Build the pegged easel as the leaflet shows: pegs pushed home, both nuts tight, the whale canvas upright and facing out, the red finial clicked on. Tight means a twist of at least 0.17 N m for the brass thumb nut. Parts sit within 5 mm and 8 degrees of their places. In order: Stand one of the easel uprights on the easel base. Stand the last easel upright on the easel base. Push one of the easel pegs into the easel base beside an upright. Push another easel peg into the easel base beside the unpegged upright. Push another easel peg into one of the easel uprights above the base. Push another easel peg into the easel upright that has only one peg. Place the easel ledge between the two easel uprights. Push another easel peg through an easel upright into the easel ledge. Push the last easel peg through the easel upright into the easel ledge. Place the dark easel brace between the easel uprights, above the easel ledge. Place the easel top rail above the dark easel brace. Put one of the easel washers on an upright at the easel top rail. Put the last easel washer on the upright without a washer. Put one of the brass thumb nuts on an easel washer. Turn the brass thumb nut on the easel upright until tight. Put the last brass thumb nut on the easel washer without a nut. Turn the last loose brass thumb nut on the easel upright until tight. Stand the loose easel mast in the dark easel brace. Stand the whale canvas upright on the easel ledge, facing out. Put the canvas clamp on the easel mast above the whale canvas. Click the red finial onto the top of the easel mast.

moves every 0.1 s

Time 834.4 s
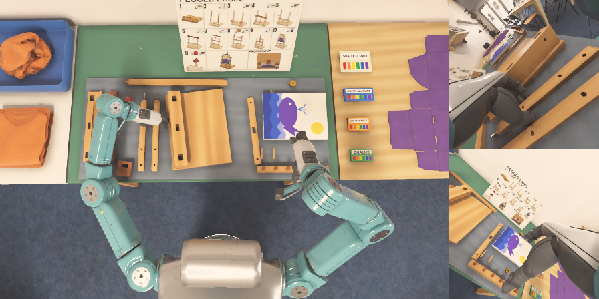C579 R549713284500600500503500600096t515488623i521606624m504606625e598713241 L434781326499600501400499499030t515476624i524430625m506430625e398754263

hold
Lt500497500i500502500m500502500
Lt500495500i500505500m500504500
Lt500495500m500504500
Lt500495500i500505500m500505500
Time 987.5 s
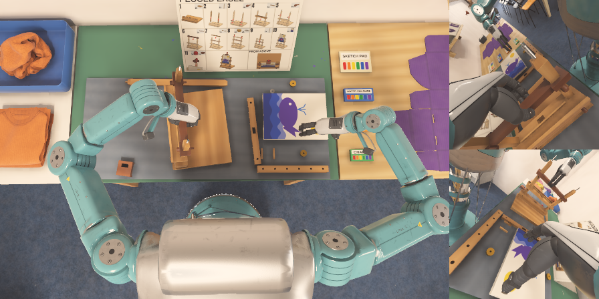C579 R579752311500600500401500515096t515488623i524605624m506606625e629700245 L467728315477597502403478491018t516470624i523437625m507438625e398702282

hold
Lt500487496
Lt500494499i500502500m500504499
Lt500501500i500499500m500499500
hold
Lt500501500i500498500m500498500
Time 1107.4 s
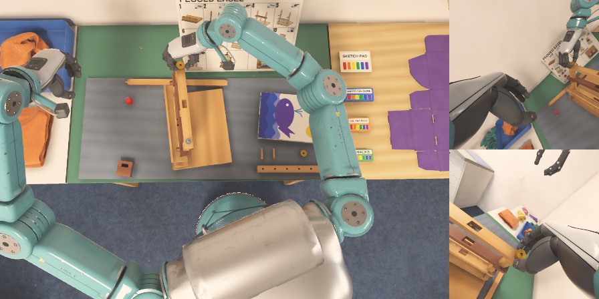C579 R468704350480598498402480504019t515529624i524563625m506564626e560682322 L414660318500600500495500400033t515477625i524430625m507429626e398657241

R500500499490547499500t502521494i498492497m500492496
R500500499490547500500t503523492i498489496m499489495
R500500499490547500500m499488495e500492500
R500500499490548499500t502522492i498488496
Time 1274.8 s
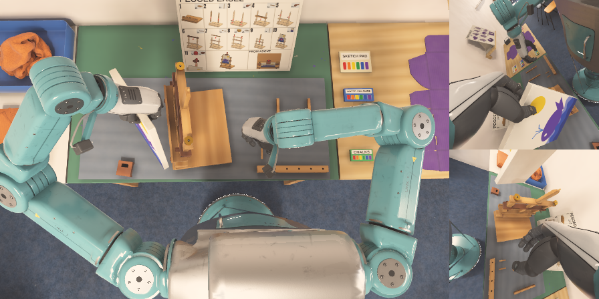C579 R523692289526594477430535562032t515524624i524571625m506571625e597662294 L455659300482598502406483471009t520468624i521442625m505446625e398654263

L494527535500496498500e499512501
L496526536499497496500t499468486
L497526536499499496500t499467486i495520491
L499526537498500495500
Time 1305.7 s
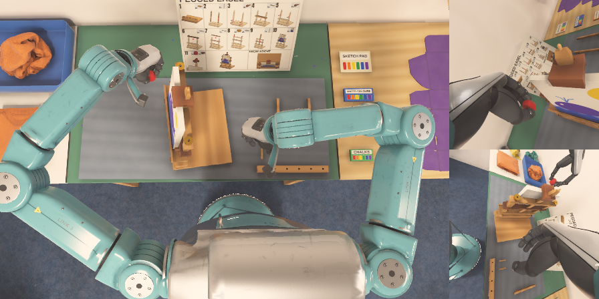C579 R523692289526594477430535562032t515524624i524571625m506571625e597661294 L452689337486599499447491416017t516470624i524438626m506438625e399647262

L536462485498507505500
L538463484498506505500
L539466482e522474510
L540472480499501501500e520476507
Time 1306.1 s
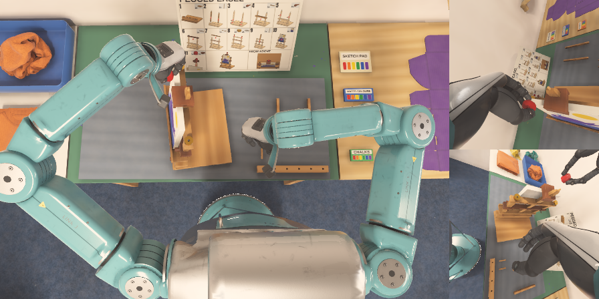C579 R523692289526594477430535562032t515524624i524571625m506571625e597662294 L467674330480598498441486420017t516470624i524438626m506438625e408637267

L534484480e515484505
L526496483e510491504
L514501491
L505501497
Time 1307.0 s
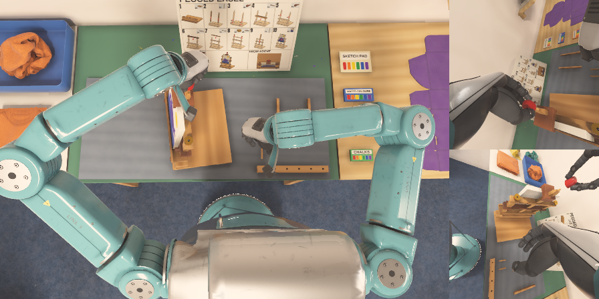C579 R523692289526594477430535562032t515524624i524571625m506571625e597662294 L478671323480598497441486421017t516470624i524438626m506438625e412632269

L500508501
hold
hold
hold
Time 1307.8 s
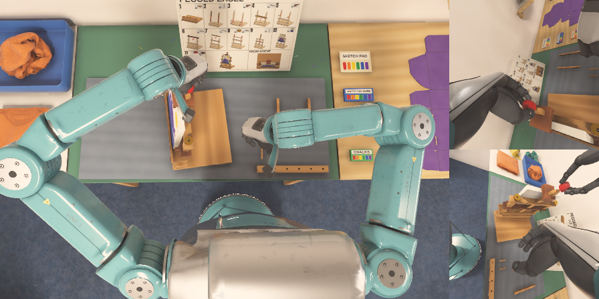C579 R523692289526594477430535562032t515524624i524571625m506571625e597662294 L478675324481598497440486421017t515470624i524438626m506438625e411635269

L499505500
L499506500t500483495i498510497m500507498
L498506500t500486496i498509497m500506498
L498506500
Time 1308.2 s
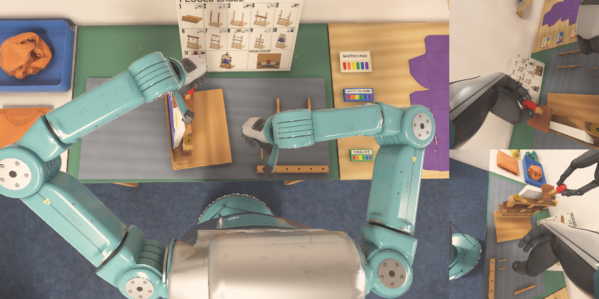C579 R523692289526594477430535562032t515524624i524571625m506571625e597662294 L477678323481598497440486421018t515470624i524438626m506437625e410636269

hold
Lt501485495
Lt501482495i498510497m500507497
Lt502480494i498511497m500508497
Lt502479493i498512496
Lm500509497
hold
L500501500
L500499500
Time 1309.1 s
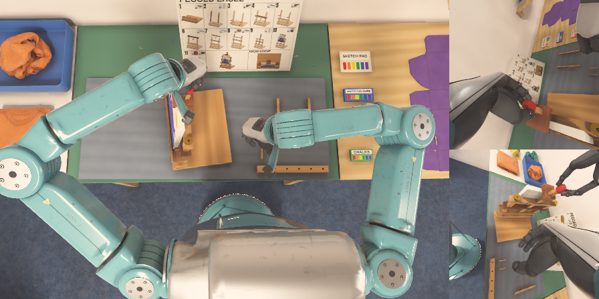C579 R523692289526594477430535562032t515524624i524571625m506571625e597662294 L477678323482598497440486421017t515470624i525439626m507438625e410636269

L501497500
L501495500t501482495i498510497m499507497
L501495500t501485496i498508497m500506498
hold
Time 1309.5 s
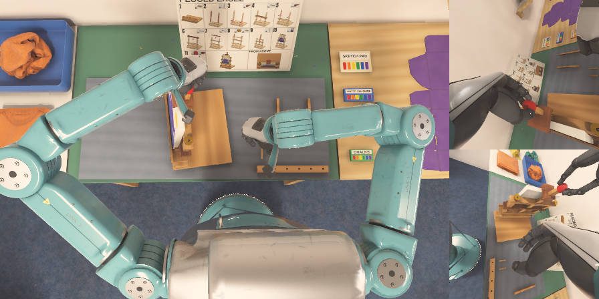C579 R523692289526594477430535562032t515524624i524571625m506571625e597662294 L477677323481598497440486421018t515471624i525439626m506438625e410636269

hold
hold
L500502500
L499505500
hold
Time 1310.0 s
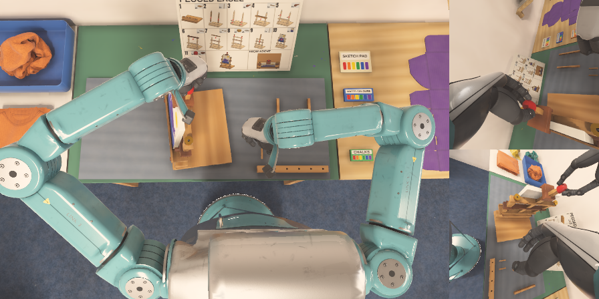C579 R523692289526594477430535562032t515524624i524571625m506571625e597662294 L477677323481598497440486421018t515471624i524439625m507438625e410636269

L499502500
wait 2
Lt501492498i499504499m500503499
Lt501500500i500500501m500501500
Lt500501500i500499500m500499500
Lt500502500i500499500m500498500
Lt500502500i500498499m500497500
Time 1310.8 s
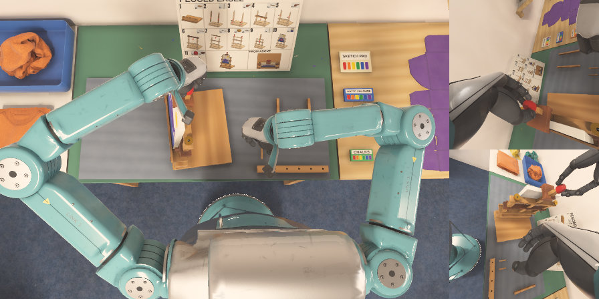C579 R523692289526594477430535562032t515524624i524571625m506571625e597662294 L477678323481598497440486421021t515473625i525437626m507437626e410637269

Lt500502500i500497500m500497500
Lt500507500i500490500m500491500
Lt500505500i499492500m500493500
hold
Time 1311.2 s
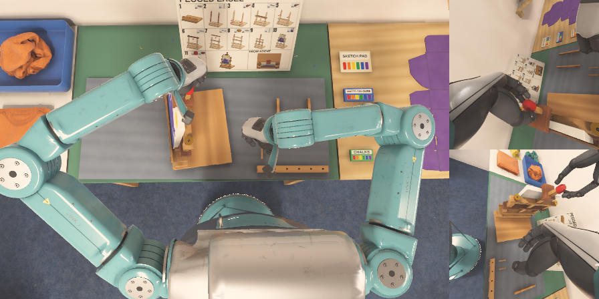C579 R523692289526594477430535562032t515524624i524571625m506571625e597662294 L477678323481598497440486421034t515478625i525429626m507429626e410637269

hold
hold
hold
L501494500
L504483501e506489499
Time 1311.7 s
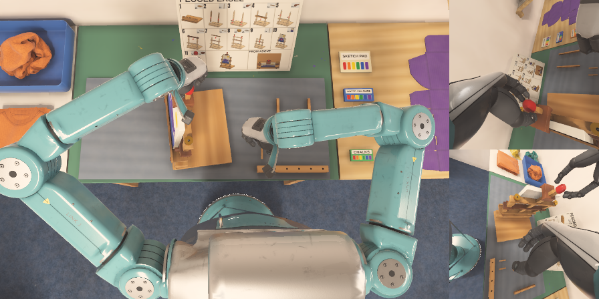C579 R523692289526594477430535562032t515524624i524571625m506571625e597662294 L477678323481598496440486421036t515479625i524428626m507428626e410636269

L504476501501503499500
L501477499501509497500
L496481498501515495500
L493484498502518494500
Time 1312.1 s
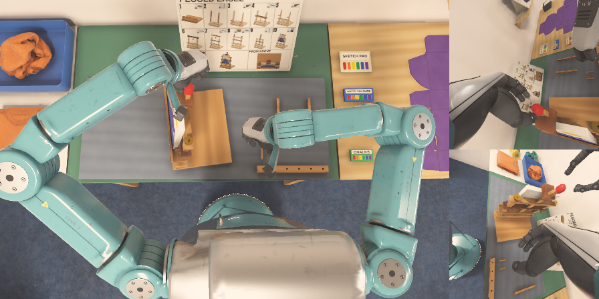C579 R523692289526594477430535562032t515524624i524571625m506571625e597662294 L478668323485599500431489429036t515479625i524428626m507428626e410635268

L491485499502518494500
L489486498502518494500
L486487498502518494500
L484490498502518494500
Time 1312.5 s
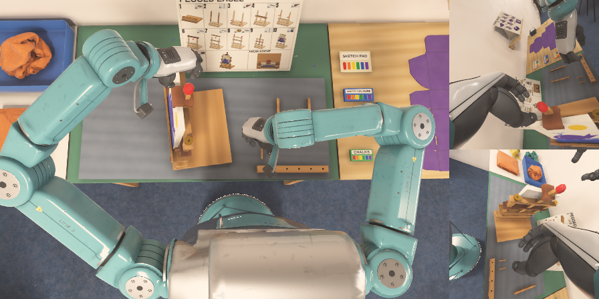C579 R523692289526594477430535562032t515524624i524571625m506571625e597662294 L474662323494600506414498449036t515479625i524428626m507428626e405639266

L482494498502518494500
L481499498503518495500
L481505497503518495500
L481510496503518495500e490514493
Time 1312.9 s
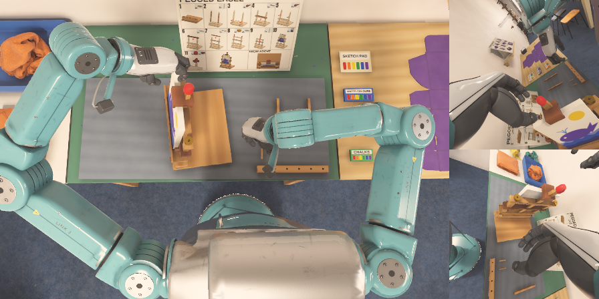C579 R523692289526594477430535562032t515524624i524571625m506571625e597662294 L466661322505599510404507473036t515479625i524428626m507428626e400645263

L483514495504518495500e490514492
L484517495504518495500e491515493
L486519494504518495500
L487520493505518496500
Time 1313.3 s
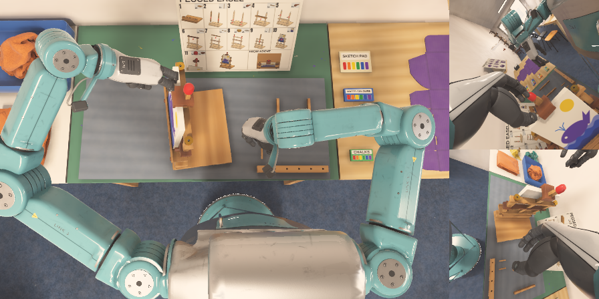C579 R523692289526594477430535562032t515524624i524571625m506571625e597661294 L460668320515598513401516500036t515479625i524428626m507428626e397652260

L488522492505518496500
L489523491505518495500
L490525490506517495500
L490526489507517496500
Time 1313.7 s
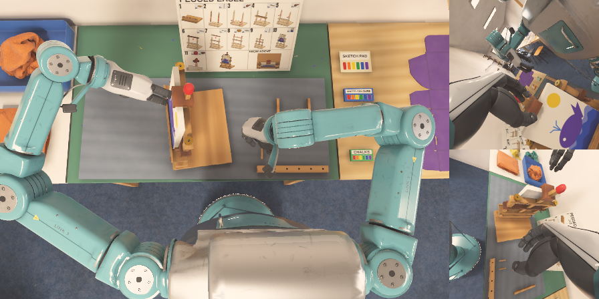C579 R523692289526594477430535562032t515524624i524571625m506571625e597662294 L456677316526595516406521526036t515479625i524428626m507428626e394659258

L491527488507517496500
L493529488507517496500
L493530487508517496500
L494531485509516496500e494508489
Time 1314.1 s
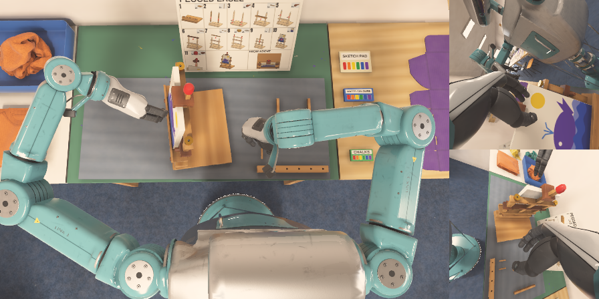C579 R523692289526594477430535562032t515524624i524571625m506571625e597662294 L453688312535592519415522548036t515479625i524428626m507428626e392664254

L494532483510516496500
L495533482511515495500
L496534481511514495500
L498536479512513495500
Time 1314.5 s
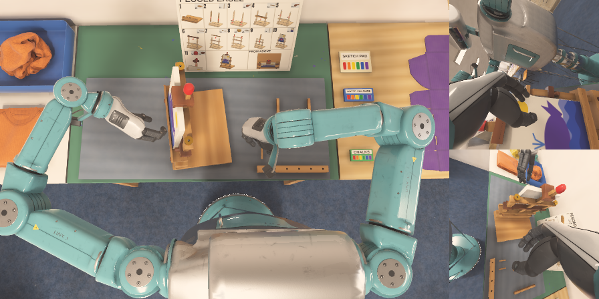C579 R523692289526594477430535562032t515524624i524571625m506571625e597662294 L451701305545586523429519568036t515479625i524428626m507428626e388668248

L500537478513513495500
L501538476515512495500
L503538475516510495500
L505538474516508495500
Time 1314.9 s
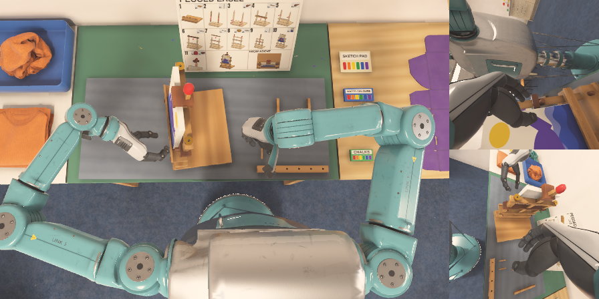C579 R523692289526594477430535562032t515524624i524571625m506571625e597662294 L452718295557575532445506583036t515479625i524428626m507428626e386671238

L509534477516506495500
L514529481515505495500
L513519488511503496500
L507509495
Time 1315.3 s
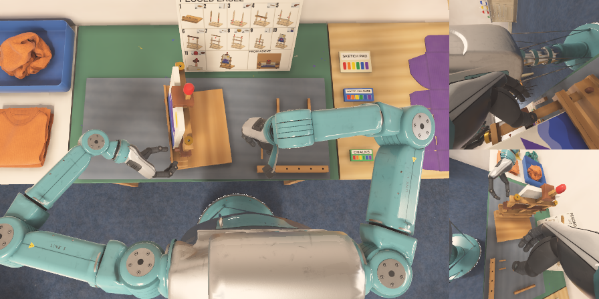C579 R523692289526594477430535562032t515524624i524571625m506571625e597662294 L457730287565563542451493587036t515479625i524428626m507428626e384672232

hold
hold
hold
L505500500
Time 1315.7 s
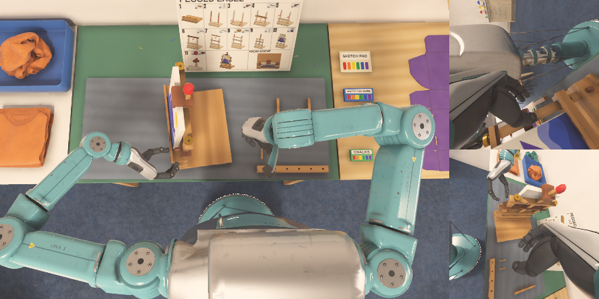C579 R523692289526594477430535562032t515524624i524571625m506571625e597662294 L458730287565563542451492587036t515479625i524428626m507428626e384672232

L510501501
L511501501
L509502501
L508502501
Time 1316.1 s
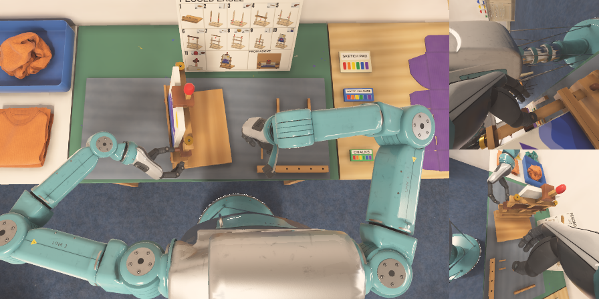C579 R523692289526594477430535562032t515524624i524571625m506571625e597662294 L462731287565563542451492587037t515479625i524428626m507428626e385673234

L507502500
L505501500t500499500
L502500500
L497499500
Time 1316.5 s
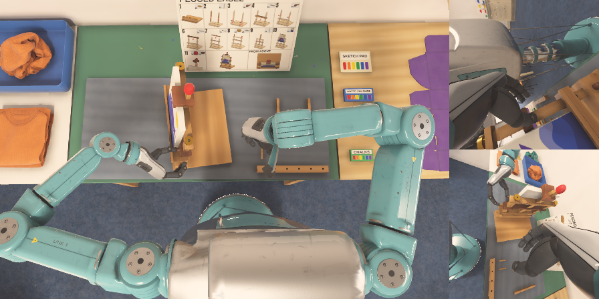C579 R523692289526594477430535562032t515524624i524571625m506571625e597662294 L463731287565563542451492587037t515480625i524428626m507428626e385674235

L493498499
L490498499
L491498499
L494499499
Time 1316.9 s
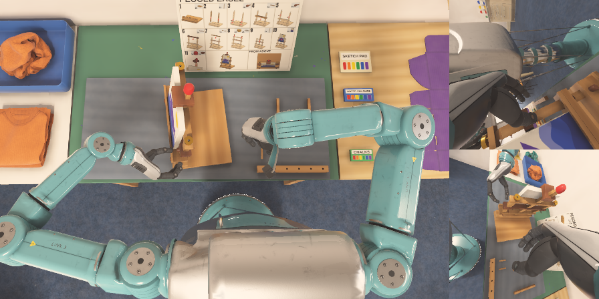C579 R523692289526594477430535562032t515524624i524571625m506571625e597662294 L460730287565563542451492587036t515479625i524428626m507428626e384672233

L498500500
hold
hold
L487499500499501498500
L476499500498502495500
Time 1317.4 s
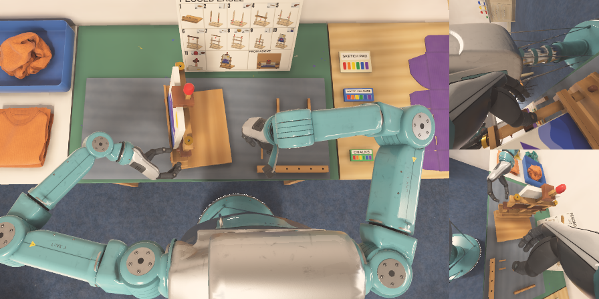C579 R523692289526594477430535562032t515524624i524571625m506571625e597662294 L458730287566563542452493587036t515479625i524428626m507428626e384672232

L477502501497502494500
L485504501497502495500
L490506501498501496500
L490506501498501496500e502511501
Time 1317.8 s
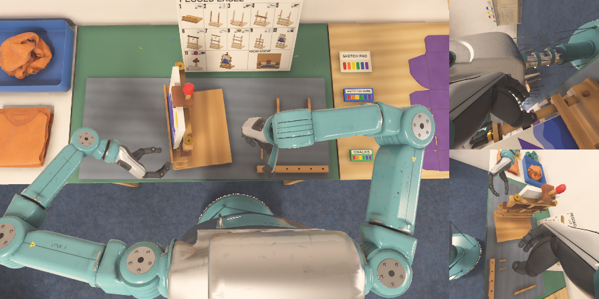C579 R523692289526594477430535562032t515524624i524571625m506571625e597662294 L450731287572559538453500588036t515479625i524428626m507428626e384673232

L490506501497501496500e502518498
L489507500497501496500e503523497
L489507501498500496500e503521496
L485506500497499496500e503519495
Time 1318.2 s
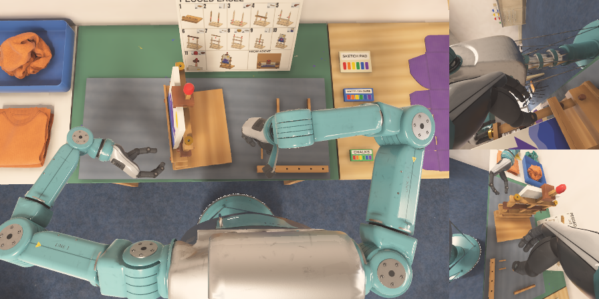C579 R523692289526594477430535562032t515524624i524571625m506571625e597662294 L446734287575556535455506589036t515479625i524428626m507428626e385681231

L468504498494497494500e504521491
L452502495491493493500e503518488
L446498494490489495500e501508486
L449494495490486499500e498496486
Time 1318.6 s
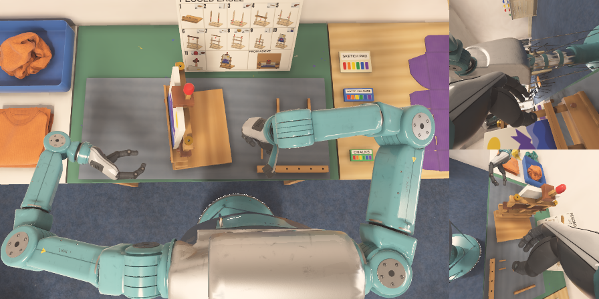C579 R523692289526594477430535562032t515524624i524571625m506571625e597662294 L429735286577553536448519583036t515479625i524428626m507428626e386687226

L455491497491484503500e495484486
L462490498492483506500e494478485
L470489500493484507500e495480486
L476490501494486508500e499495483
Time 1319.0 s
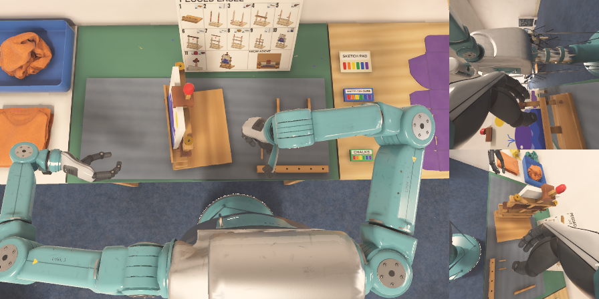C579 R523692289526594477430535562032t515524624i524571625m506571625e597662294 L412731285563563545429524566036t515479625i524428626m507428626e384680220

L478490502494486509500e503510479
L477489502494485509500e505515478
L478487502494486508500
L479487503495488507500
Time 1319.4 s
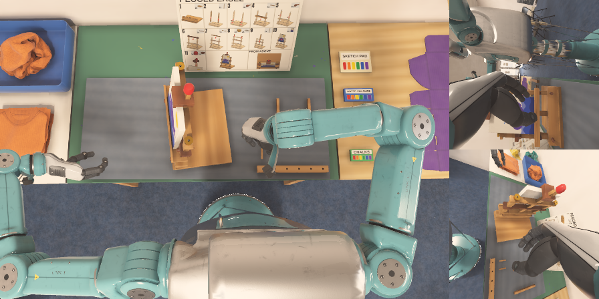C579 R523692289526594477430535562032t515524624i524571625m506571625e597662294 L403727286547572551416520550036t515479625i524428626m507428626e385684212

L486491504497492505500
L494497502
hold
hold
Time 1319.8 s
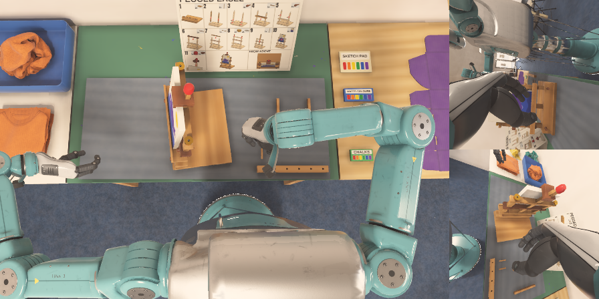C579 R523692289526594477430535562032t515524624i524571625m506571625e597662294 L398725287538577552410517541036t515479625i524428626m507428626e385683211

hold
hold
hold
hold
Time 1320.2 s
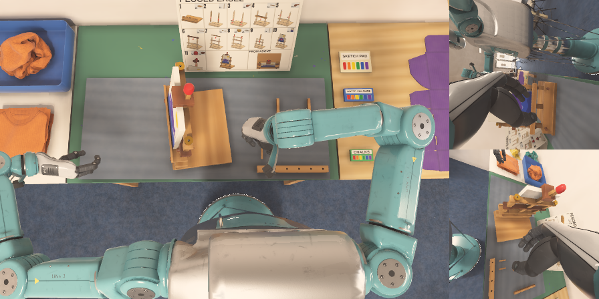C579 R523692289526594477430535562032t515524624i524571625m506571625e597662294 L398725287538577552410517541036t515479625i524428626m507428626e385683211

hold
hold
hold
hold
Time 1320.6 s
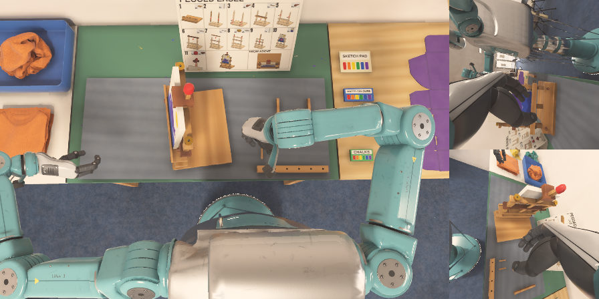C579 R523692289526594477430535562032t515524624i524571625m506571625e597662294 L398725287538577552410517541036t515479625i524428626m507428626e385683211

done
